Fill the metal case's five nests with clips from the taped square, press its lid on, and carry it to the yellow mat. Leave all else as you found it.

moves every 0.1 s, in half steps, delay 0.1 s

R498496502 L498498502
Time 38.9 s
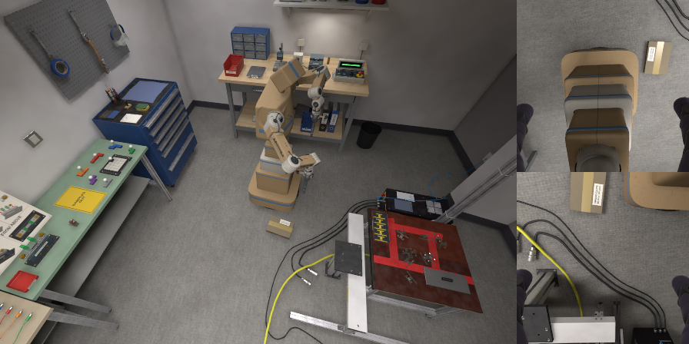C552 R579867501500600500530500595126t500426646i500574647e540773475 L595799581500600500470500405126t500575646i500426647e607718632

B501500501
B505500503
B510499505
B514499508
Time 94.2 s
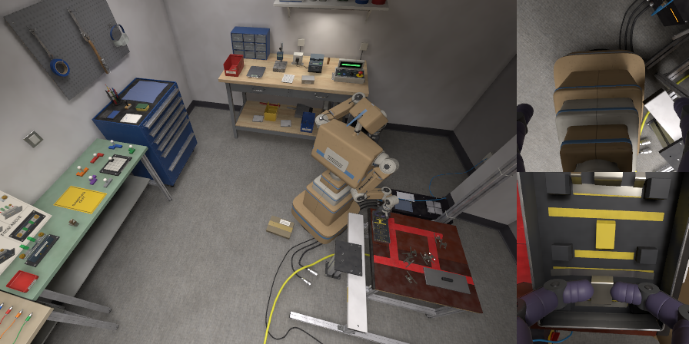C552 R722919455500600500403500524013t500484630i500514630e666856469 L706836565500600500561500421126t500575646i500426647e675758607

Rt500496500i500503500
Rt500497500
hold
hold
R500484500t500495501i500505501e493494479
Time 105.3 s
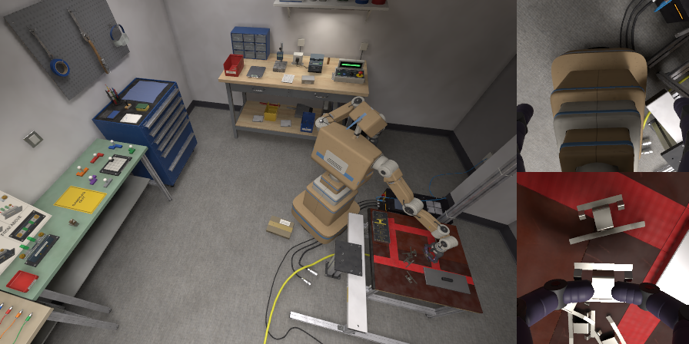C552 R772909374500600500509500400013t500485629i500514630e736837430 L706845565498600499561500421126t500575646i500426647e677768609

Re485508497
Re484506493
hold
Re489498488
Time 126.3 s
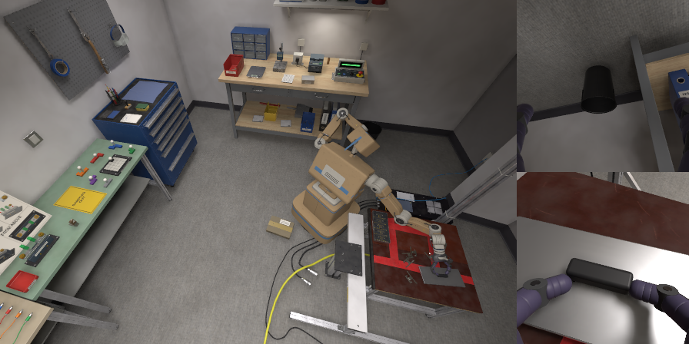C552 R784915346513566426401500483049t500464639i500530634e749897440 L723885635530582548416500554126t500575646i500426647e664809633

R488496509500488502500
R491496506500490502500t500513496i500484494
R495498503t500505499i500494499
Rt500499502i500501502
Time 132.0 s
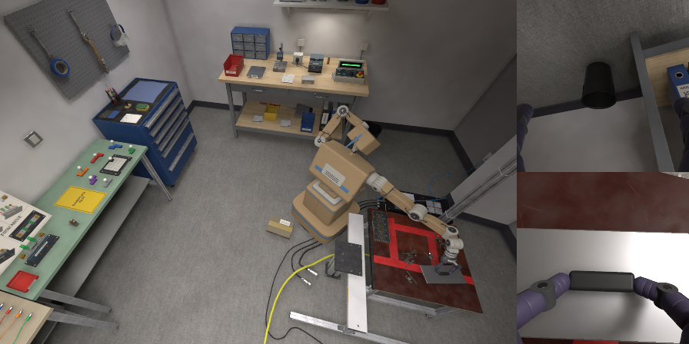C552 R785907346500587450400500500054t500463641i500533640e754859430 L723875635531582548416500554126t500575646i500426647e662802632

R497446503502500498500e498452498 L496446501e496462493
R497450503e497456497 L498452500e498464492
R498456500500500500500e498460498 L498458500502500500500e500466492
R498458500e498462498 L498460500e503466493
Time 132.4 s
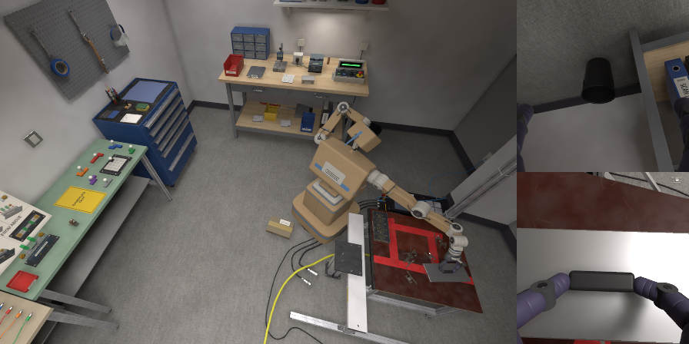C552 R785896346501587451400501500054t500463641i500533640e754848430 L723865635531582548416500554126t500575646i500426647e661793631

R496454501e498460498 L498456500e501464494
R496454501e498460498 L498458500e499464494
R497458503e498462498 L496462499e499468496
R497460503e498462500 L498462498e501468496
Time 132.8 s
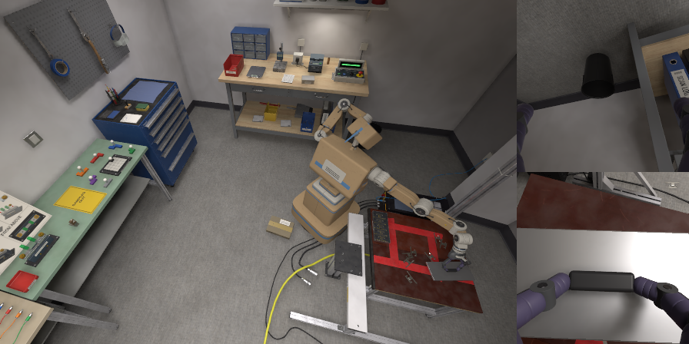C552 R785887346500587450400500500054t500463641i500533640e753839429 L723856635531582549416500554126t500575646i500426647e660785630

R497456503e498460498 L498458500e499464494
R496454501e498460498 L498458500e499464494
R496456501e498460498 L498458500e499466496
R497460503e498462498 L496462501e501468496
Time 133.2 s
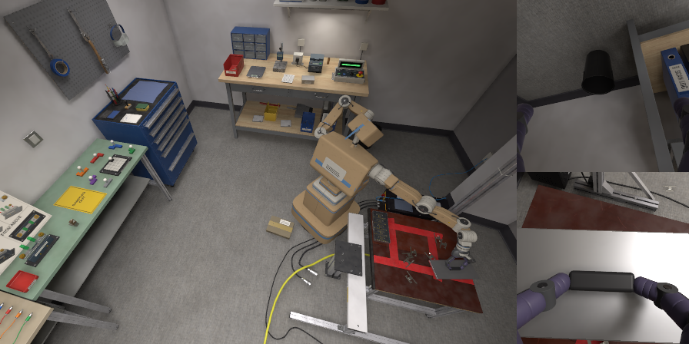C552 R785877346500587450400500500054t500463641i500533640e752828429 L723846635531582549416500554126t500575646i500426647e659775629

R497456503e498460498 L496458501e499464496
R496454501e498458498 L498458500e501462494
R496454501e498458498 L498458500e501464494
R497456503e498460500 L498460500e501466496
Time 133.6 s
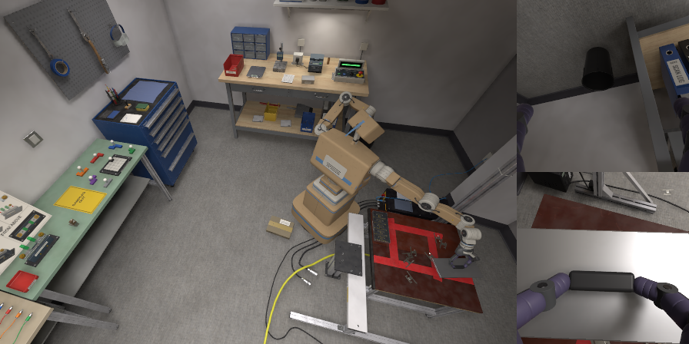C552 R785869346500587450400500500054t500463641i500533640e751818428 L723838635531582549416500554126t500575646i500426647e658767628

R497456503e498460500 L498460500e501466496
R497456503e498458500 L498458500498500500500e501464494
R496454501e498458500 L496456499e501464494
R496456501e498460500 L496458499e501466496
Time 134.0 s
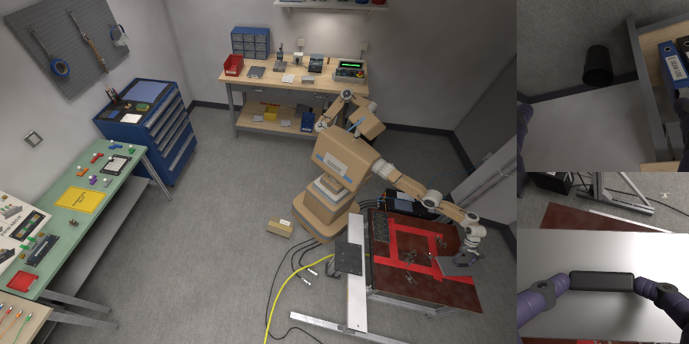C552 R785860346500587450400501500054t500463641i500533640e750809428 L723829635531582548416500554126t500575646i500426647e658759627

R496456501e498460500 L498460500e503466495
R497456503e498460500 L498460500e503464493
R497454503e500458500 L498458500e503462493
R497456503e500458500 L496460501e503464495
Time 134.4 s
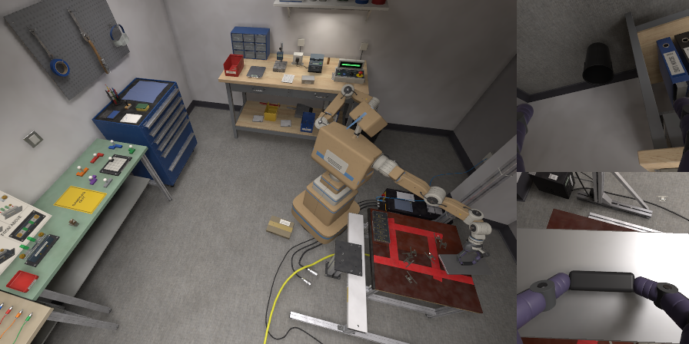C552 R785851346500587450400500500054t500463641i500533640e750800427 L723821635531582548416500554126t500575646i500426647e657751627

R497460503498500500500e500458500 L496464501e503466495
R495470503e500462502 L496474501e505472497
R495478503e500472500 L498482500e505482497
R496486501 L498490500
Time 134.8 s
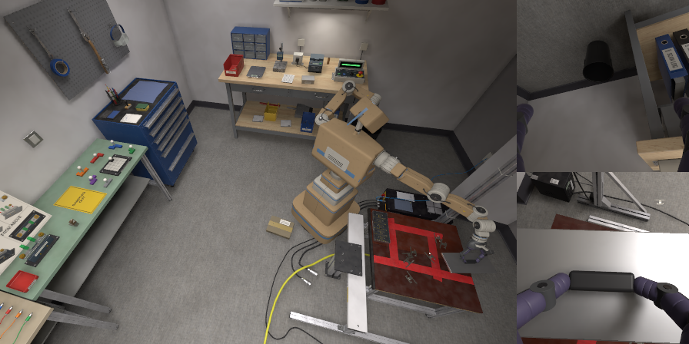C552 R785845346500586450400500500054t500463641i500533640e750793428 L723815635531582548416500554126t500575646i500426647e657745627

hold
hold
L496494501500500500500
hold
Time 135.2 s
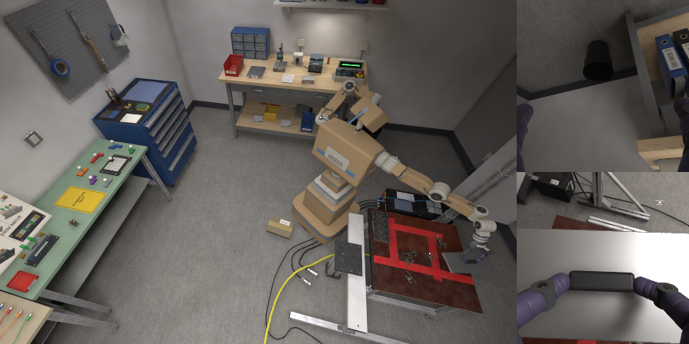C552 R785845346500586450400500500054t500463641i500533640e750792427 L723815635531582548416500554126t500575646i500426647e658744627

hold
B502504495
B507515482
B514528465
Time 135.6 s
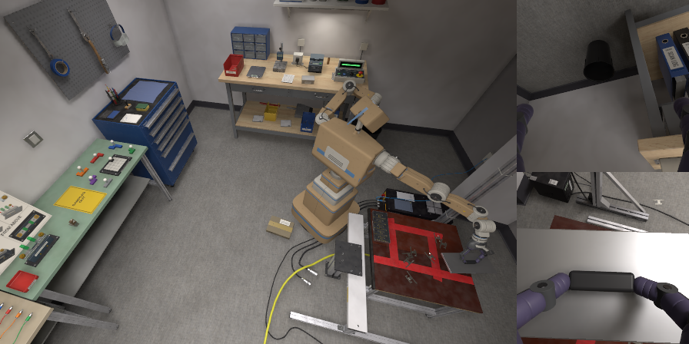C552 R783845345499587450400500502054t500463641i500533640e749792428 L724814635531582548416500555126t500575646i500426647e658744627

B521539452
Rt500519495i500472488 B525547443
B525548441
B524545444
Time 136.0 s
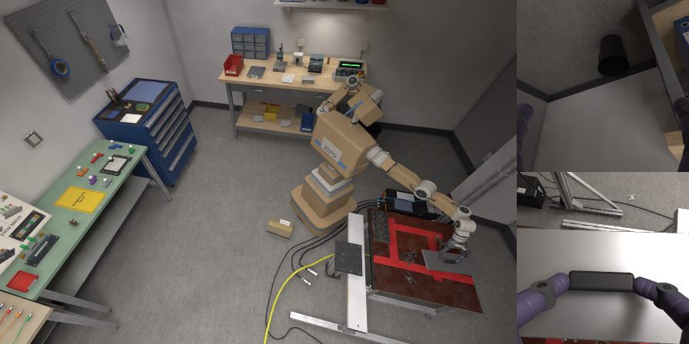C552 R746844348491586450402500519053t500462642i500532639e726792434 L738815644539582541427500568126t500575646i500426647e673744647

B520537454
B514526468
B507513484
hold
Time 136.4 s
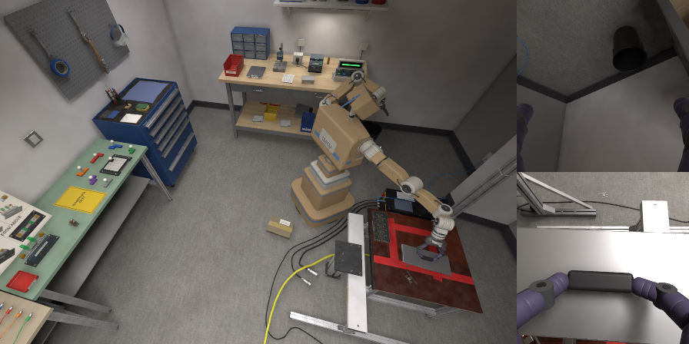C552 R726844352486586452404500528053t500462642i500532639e715791439 L748815647543582538434500575126t500575646i500426647e682744656

hold
hold
hold
hold
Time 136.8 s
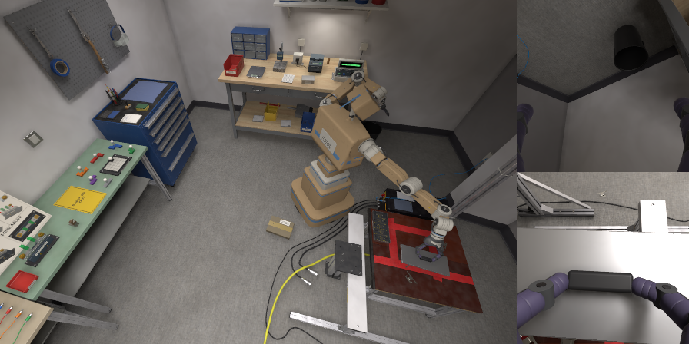C552 R726845351486586452404500529053t500462642i500532639e715792440 L748815647543582538434500575126t500575646i500426647e683744657

hold
hold
hold
Re498518500
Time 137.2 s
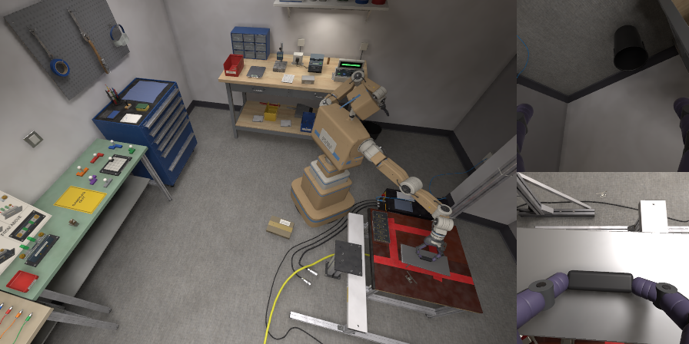C552 R726845351486586452404500529053t500462642i500532639e715792440 L748815646543582538434500575126t500575646i500426647e683744657

hold
Re494528501
Re492530500
Re492524500
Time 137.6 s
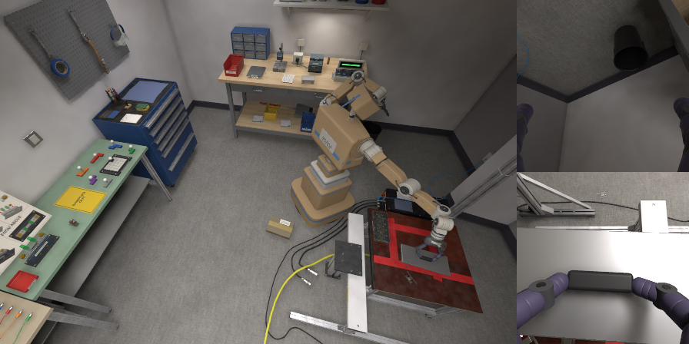C552 R726845351486586452404500529053t500462642i500532639e714795440 L748815646543582538434500575126t500575646i500426647e683744657

R499498506499496496500e492530502
R499504515498492492500e493544508
R493516526498486492500e493560514
R492528540499476496500e486578519
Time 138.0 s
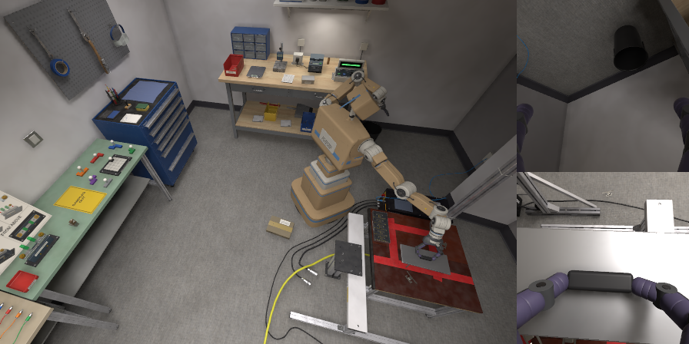C552 R726846353491586451403504524053t500462642i500532639e712803440 L748814646543582538434500575126t500575646i500426647e683744657

R493540555500466500500
R494552567500456500500
R492564577500450500500e443612549
R491568584500446502500e446606563
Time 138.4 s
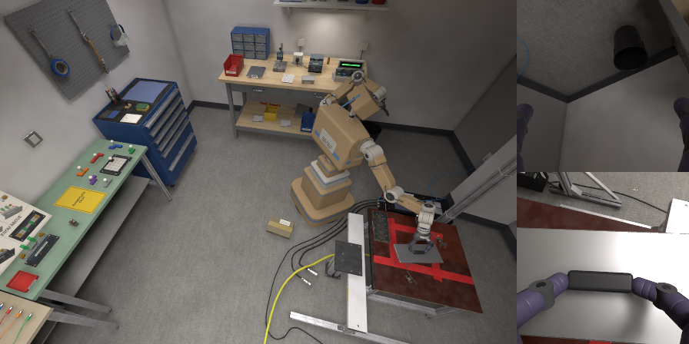C552 R726858368509586450401505491053t500462642i500532639e702830449 L748814647543582538434500575126t500575646i500426647e683744657

R490570588502442502500e467592575
R492572590502440500500
R494572587500442500500
R496574589500440500500
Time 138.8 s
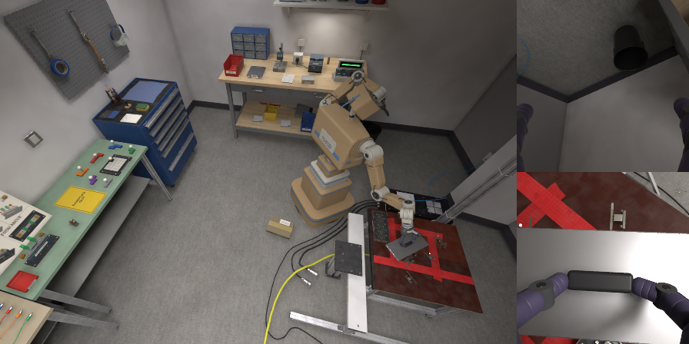C552 R724874387529586458414505449053t500462642i500532639e699847467 L748815647543582538434500575126t500575646i500426647e683744657

R495570585500442500500
R496572587502442500500
R495570585500442500500
R494564577500446500500
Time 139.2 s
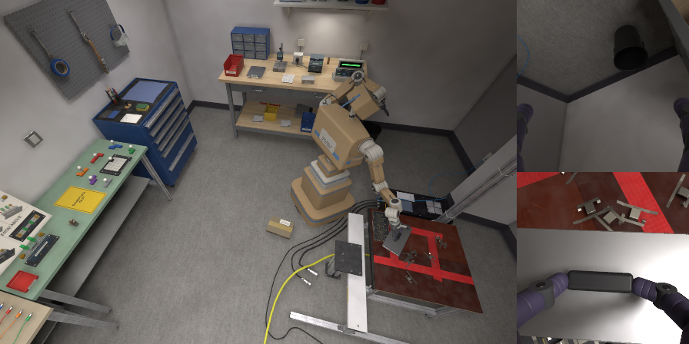C552 R724890405545586474443505418053t500462642i500532639e707851483 L748815647543582538434500575126t500575646i500426647e683744656

R495558571500450502500
R496546556500460502500
R497534544502470500500
R498522531502480500500
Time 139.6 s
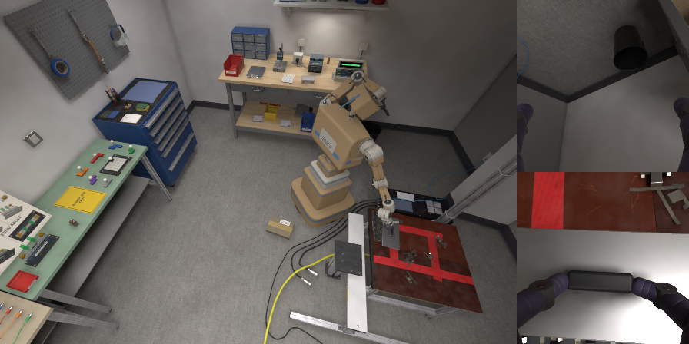C552 R723902419550586489472505404053t500462642i500532639e709851489 L748815647543582538434500575126t500575646i500426647e683744656

R498510519500488500500
R498502509
hold
hold
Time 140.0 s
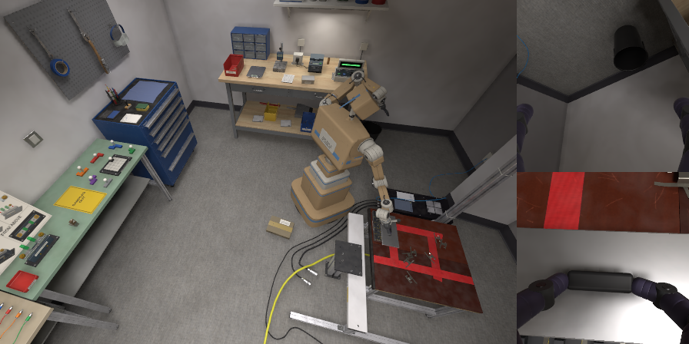C552 R723904421551586492477505403053t500462642i500532639e709851490 L748815647543582538434500575126t500575646i500426647e683744656

R491496506
R485496515502500500500
R476494530
R469496539500498500500
